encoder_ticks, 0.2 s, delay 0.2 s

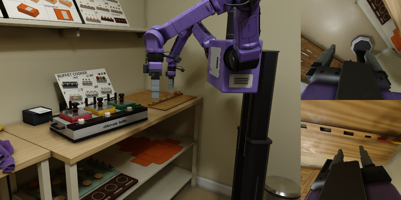R joints 154 38 -49 100 9 -42 -33, 299 -620 120, 0 2 -100, -25 -97 -2, 52. L joints 168 35 2 114 -21 -70 36, 441 341 271, 0 0 -100, 0 -100 0, 94. Torso joints 845. Base. Camera 455 1291 472, 0 -97 -24, -100 -1 1
3796,2476,1488,3187,2155,1572,1678,52,3961,2441,2066,3346,1810,1248,2461,94,845,0,0,2048

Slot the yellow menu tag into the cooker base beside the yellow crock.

3754,2667,1420,2885,2221,1425,1739,52,3960,2440,2066,3346,1809,1249,2461,94,845,0,0,2048
